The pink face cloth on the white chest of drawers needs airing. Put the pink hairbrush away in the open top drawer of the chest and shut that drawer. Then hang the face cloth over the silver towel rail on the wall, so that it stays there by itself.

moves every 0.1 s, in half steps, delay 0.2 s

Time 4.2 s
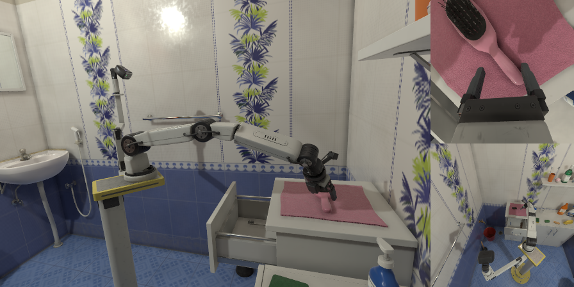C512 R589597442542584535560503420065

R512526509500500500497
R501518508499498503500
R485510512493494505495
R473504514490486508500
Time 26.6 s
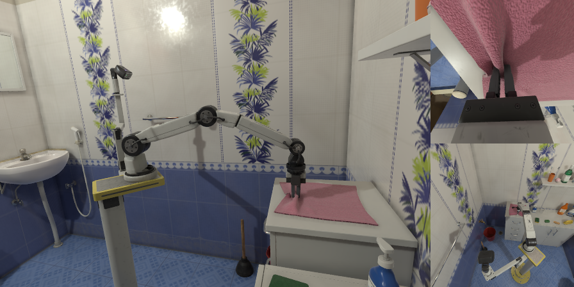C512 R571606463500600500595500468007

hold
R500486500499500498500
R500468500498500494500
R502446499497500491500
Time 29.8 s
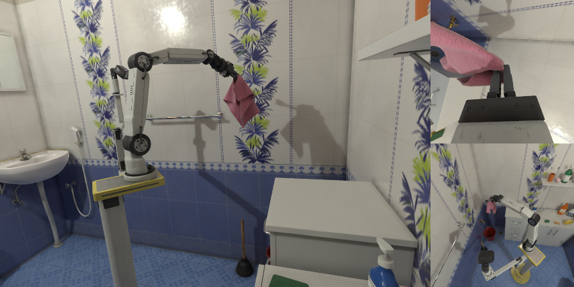C512 R531485575575548545542412524005

R422464615510472488500
R418468614510472488500
R415472613512472487500
R413476612513472489500
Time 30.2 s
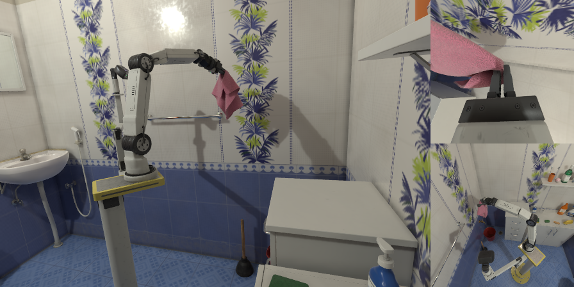C512 R515476600568538563529408525005

R410476611513472489500
R411482613513474489500
R413486612514474491500
R416488609514476491500
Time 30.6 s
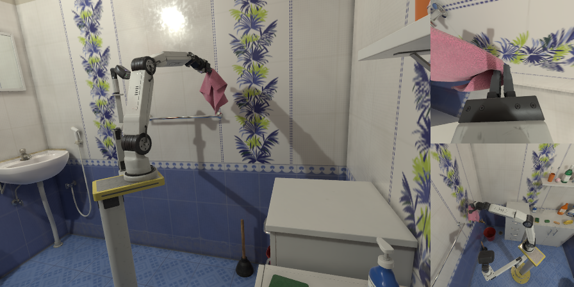C512 R496471624557527578516404521005

R421490605516478490500
R430494595516482492500
R440498583514484493500
R453498570513488493500
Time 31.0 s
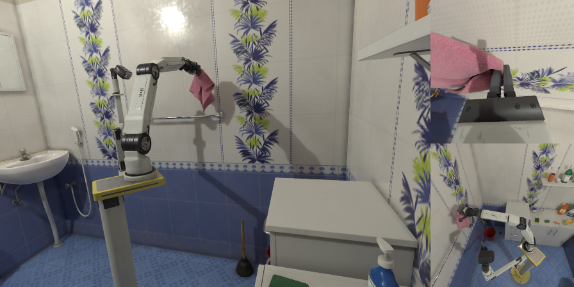C512 R479469647544515589507401513005

R465498563513490493500
R473496561515492495500
R475496562515492495500
R481494560517494494500
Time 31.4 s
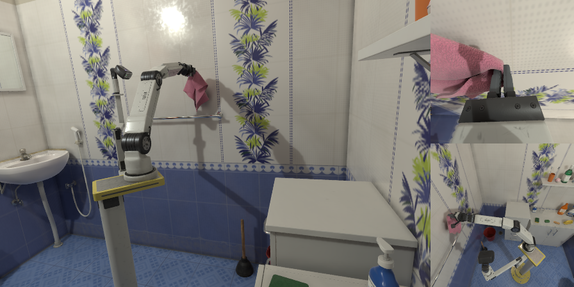C512 R469469662537504593502400504005

R487494558516494492500
R490496548513496495500
R493498534509498497500
R497498516506498498500
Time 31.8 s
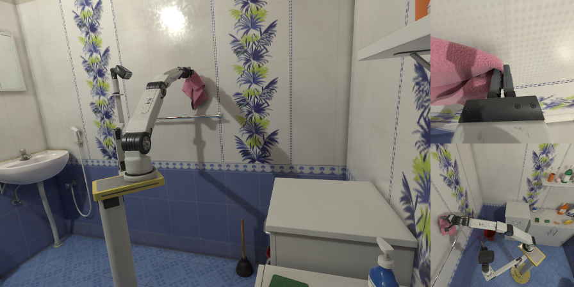C512 R465468674533493594498400493005

hold
R500498500502500499500
hold
hold
